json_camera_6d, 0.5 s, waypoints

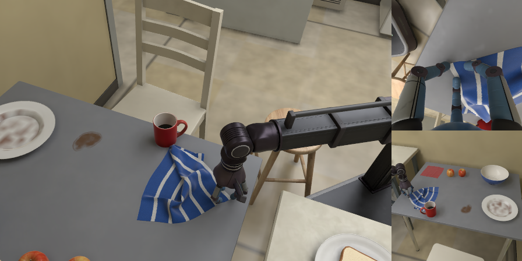R 89 192 1030, -5 67 74, -97 -21 13, 32, tips 0 -23 146, 21 12 146, -21 12 146. Camera 897, 5 -68 -73
{"arm": {"position": [0.089, 0.192, 1.030], "rotation": [-0.236, 0.709, -0.665, -0.970, -0.206, 0.125], "gripper": 0.032, "thumb": [0.000, -0.023, 0.146], "index": [0.021, 0.012, 0.146], "middle": [-0.021, 0.012, 0.146]}}

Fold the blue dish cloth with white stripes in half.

{"arm": {"position": [0.082, 0.189, 1.032], "rotation": [-0.236, 0.709, -0.664, -0.971, -0.205, 0.126], "gripper": 0.017, "thumb": [0.000, -0.014, 0.147], "index": [0.015, 0.009, 0.147], "middle": [-0.014, 0.008, 0.147]}}
